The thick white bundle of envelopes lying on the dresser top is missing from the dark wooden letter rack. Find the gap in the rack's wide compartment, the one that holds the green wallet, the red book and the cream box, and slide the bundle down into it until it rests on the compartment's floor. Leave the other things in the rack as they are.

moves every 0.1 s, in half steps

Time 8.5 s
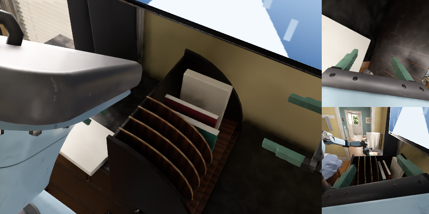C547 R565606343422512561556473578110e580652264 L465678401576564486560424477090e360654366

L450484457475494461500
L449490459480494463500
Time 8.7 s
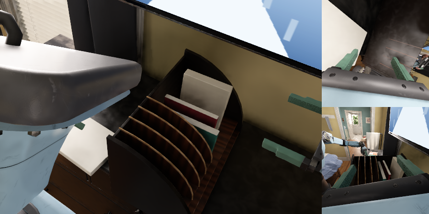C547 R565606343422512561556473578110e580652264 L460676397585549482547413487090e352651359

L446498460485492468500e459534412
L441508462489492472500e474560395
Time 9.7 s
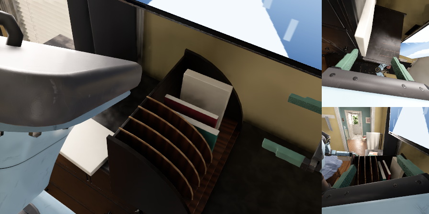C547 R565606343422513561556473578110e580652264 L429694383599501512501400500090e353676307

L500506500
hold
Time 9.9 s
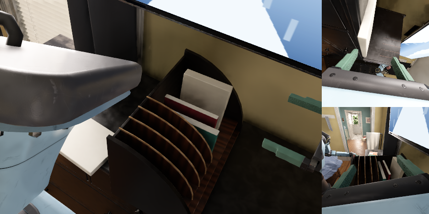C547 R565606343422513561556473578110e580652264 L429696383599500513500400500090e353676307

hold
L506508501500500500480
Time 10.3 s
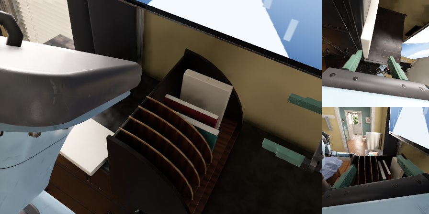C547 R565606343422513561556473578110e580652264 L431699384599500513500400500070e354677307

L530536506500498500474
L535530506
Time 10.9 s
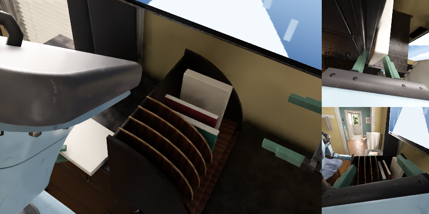C547 R565606343422513561556473578110e580652264 L442705385599500514500400500044e361683311

L519502503
hold
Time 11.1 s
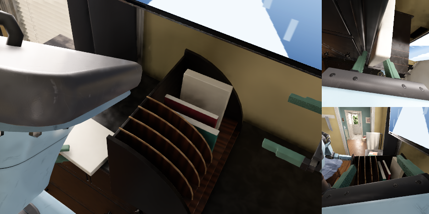C547 R565606343422513561556473578110e580652264 L444705386599500514500400499044e362684312

hold
L500500500500500500460
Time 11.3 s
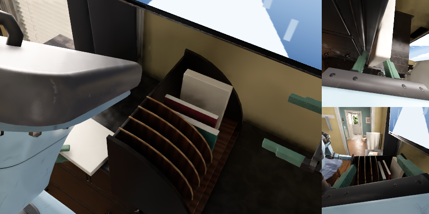C547 R565606343422513561556473578110e580652264 L444705386599500514500400500044e362684312

L500500500500500500460
L500500500500500500460
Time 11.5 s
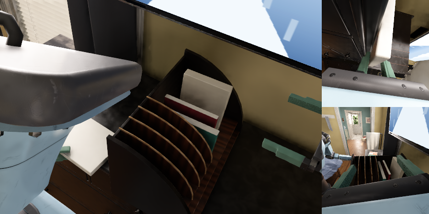C547 R565606343422513561556473578110e580652264 L444705386599500514500400499022e362684312

L500500500500500500471
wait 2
L500498500
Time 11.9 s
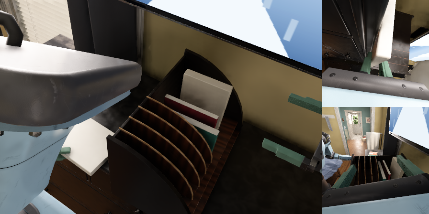C547 R565606343422513561556473578110e580652264 L444705386599500514500400499020e362684312

L500490500
L500480500
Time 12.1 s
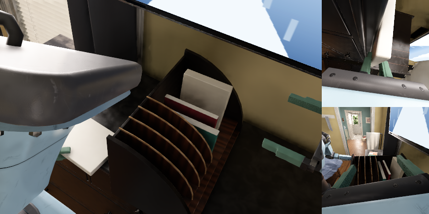C547 R565606343422513561556473578110e580652264 L444705386599501514501400500020e362683312

L500466500
L500456500
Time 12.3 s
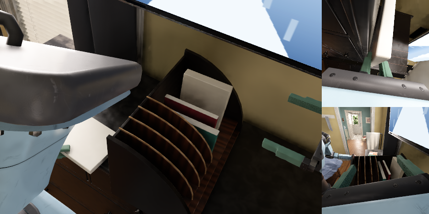C547 R565606343422513561556473578110e580652264 L444701386599501514501400500020e360682312

L501460498
L501472498
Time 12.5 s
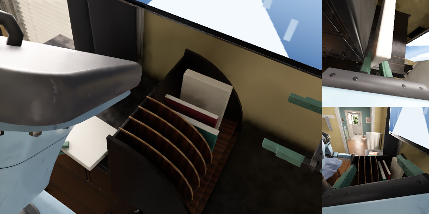C547 R565606343422512561556473578110e580652264 L444697386599501514501400500020e358681312

L500484500
hold
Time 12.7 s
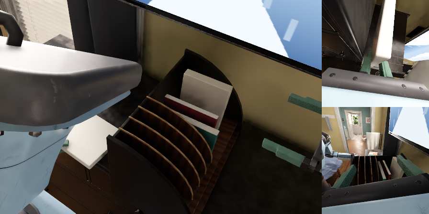C547 R565606343422512561556473578110e580652264 L444695386599501514501400500020e357680312

hold
hold
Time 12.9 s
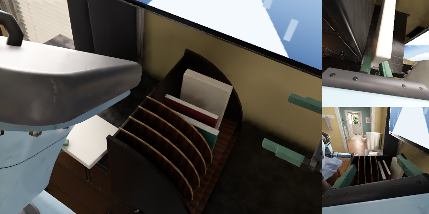C547 R565606343422513561556473578110e580652264 L444695386599501514501400500020e357680312

L508492506503500499500
L518482513505500503500
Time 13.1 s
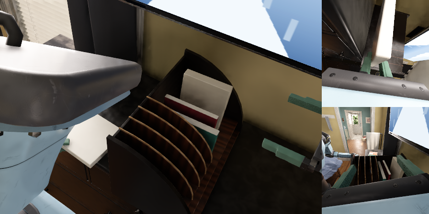C547 R565606343422513561556473578110e580652264 L445694387599501514502400499020e357680313

L532466525507498508500
L544454538510498512500e492488556
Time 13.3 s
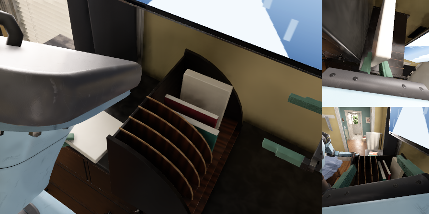C547 R565606343422513561556473578110e580652264 L448692389599504515505400497020e356679317

L555440547512498513500e492482579
L560430555512496513500e492470597
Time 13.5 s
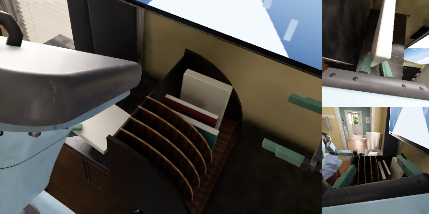C547 R565606343422513561556473578110e580652264 L456683396598510516512401493020e355677326

L558422558513494511500e495460603
L554418558512492508500e500452603
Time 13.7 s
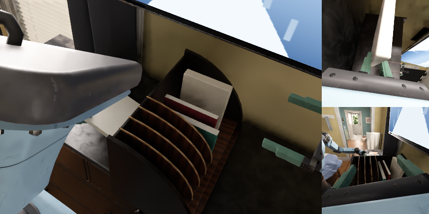C547 R565606343422513561556473578110e580652264 L462675402597514519516402489020e354672337

L546414555507490504500e503446597
L542408555504490500500e509442589
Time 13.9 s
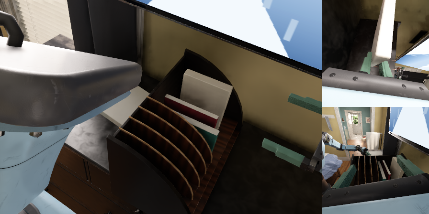C547 R565606343422513561556473578110e580652264 L467666408596515523518402488020e354666349

L537404552501490498500e516444580
L534400548497490496500e526456569
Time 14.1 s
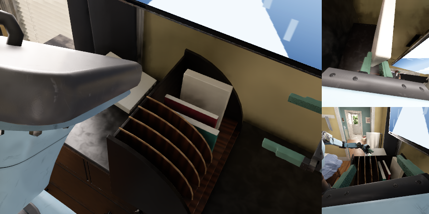C547 R565606343422513561556473578110e580652264 L471655414595515526519402489020e356659358

L538398541494490495500e538474559
L541396534487492494500e550486556
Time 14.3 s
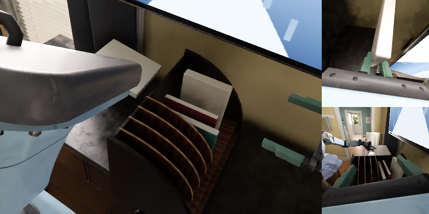C547 R565606343422513561556473578110e580652264 L475644418595515529518402493020e360656365

L547400521480492495500e566494555
L555404510477492497500e580496558
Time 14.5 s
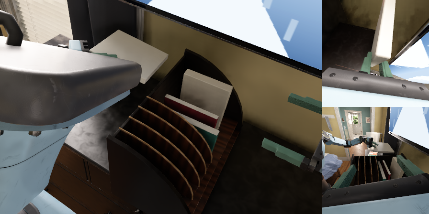C547 R565606343422513561556473578110e580652264 L481634420594517530517402503020e366655371

L564410496474494498500
L571418484469498500500
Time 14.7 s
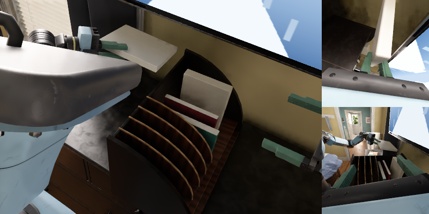C547 R565606343422513561556473578110e580652264 L487626420593520530518402511020e377654378

L576426473462498504500
L580432466459500506500
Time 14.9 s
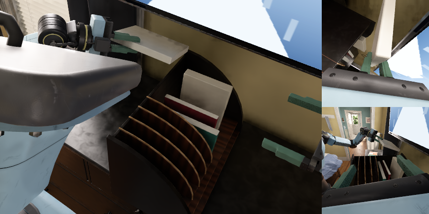C547 R565606343422513561556473578110e580652264 L497617416592529526521407530020e389650384

L582438461457502510500
L583444454455502513500
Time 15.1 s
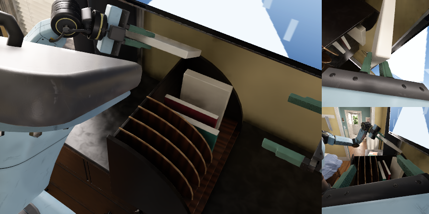C547 R565606343422513561556473578110e580652264 L507610412591538519526415546020e402644389

L581454451453500517500
L578464452450500520500
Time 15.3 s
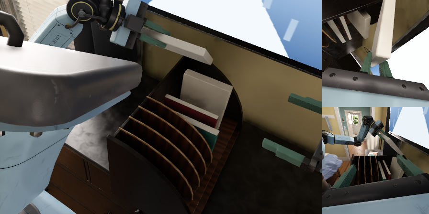C547 R565606343422513561556473578110e580652264 L516606406587548511532428561020e414636391

L576476455450500520500
L572488458453500521500
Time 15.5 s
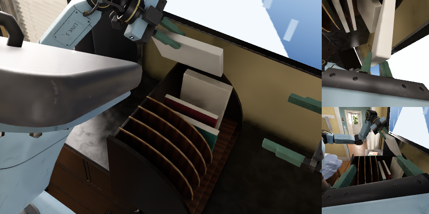C547 R565606343422513561556473578110e580652264 L524604401582557500538444574020e426629391

L561500463458500521500
L551506470464498518500
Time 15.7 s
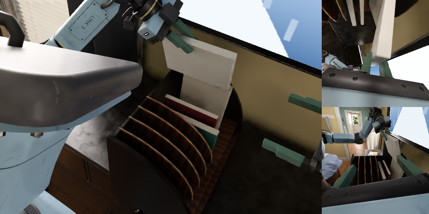C547 R565606343422512561556473578110e580652264 L531605397577563491542461582020e435623389

L535508479476498513500
L521504488485498508500
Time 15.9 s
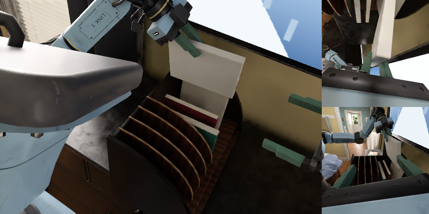C547 R565606343422512561556473578110e580652264 L535606395574566486543469585020e440620387

L509502496
hold
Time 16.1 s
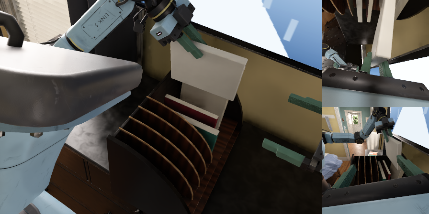C547 R565606343422513561556473578110e580652264 L535606395574566485543472586020e442619386

L498498499500500500500
hold
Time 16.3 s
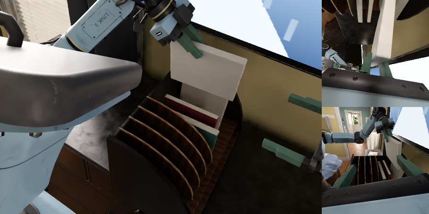C547 R565606343422513561556473578110e580652264 L535606395573566485543472586020e442619386

hold
L504508500499502497500
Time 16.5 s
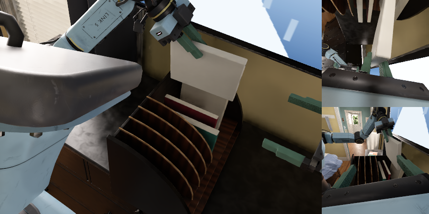C547 R565606343422513561556473578110e580652264 L535606395573566485543472586020e442619386

L507518499497504496500
L509534500496504498500
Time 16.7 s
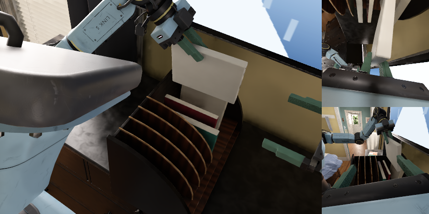C547 R565606343422513561556473578110e580652264 L536609395574565483544473585020e442621386

L510546503496506498500
L509554504495506497500
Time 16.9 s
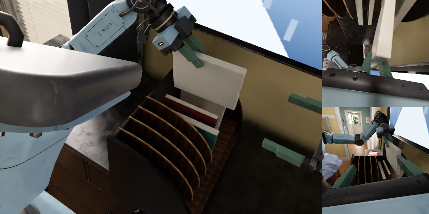C547 R565606343422513561556473578110e580652264 L538615395574565480546474585020e442624386

L504558509493504496500
L503558513493502496500
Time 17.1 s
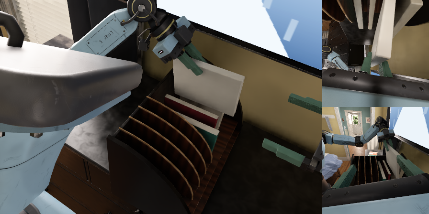C547 R565606343422513561556473578110e580652264 L538622396574563477547476585020e441629386

L503558513492502498500
L503558513491500500500
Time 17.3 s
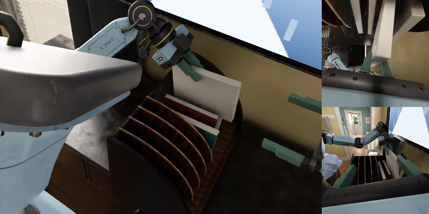C547 R565606343422513561556473578110e580652264 L538628398574562474548478585020e440633385

L504558513491500500500
L507558513490500502500
